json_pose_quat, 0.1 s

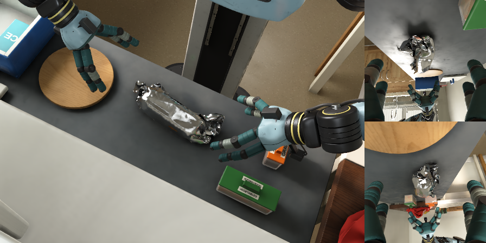R 306 -160 94, -1 71 -70, -99 6 8, 112, tips 18 -66 131, 19 66 131, -19 66 131, -19 -66 131. L 331 141 108, 0 -71 -71, 99 -7 7, 112, tips 19 66 131, 19 -66 131, -19 -66 131, -19 66 131. Base. Camera 721 120 834, -43 -10 -90, -42 90 11
{"right": {"position": [0.306, -0.160, 0.094], "rotation": [0.256, -0.619, 0.683, 0.291], "gripper": 0.112, "thumb": [0.018, -0.066, 0.131], "index": [0.019, 0.066, 0.131], "middle": [-0.019, 0.066, 0.131], "ring": [-0.019, -0.066, 0.131]}, "left": {"position": [0.331, 0.141, 0.108], "rotation": [0.285, 0.685, 0.619, -0.257], "gripper": 0.112, "thumb": [0.019, 0.066, 0.131], "index": [0.019, -0.066, 0.131], "middle": [-0.019, -0.066, 0.131], "ring": [-0.019, 0.066, 0.131]}, "base": [0.000, 0.000, 0.000]}

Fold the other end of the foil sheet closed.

{"right": {"position": [0.307, -0.161, 0.092], "rotation": [0.281, -0.606, 0.674, 0.314], "thumb": [0.019, -0.066, 0.131]}, "left": {"position": [0.333, 0.149, 0.108], "rotation": [0.314, 0.673, 0.609, -0.279], "middle": [-0.019, -0.067, 0.131]}}
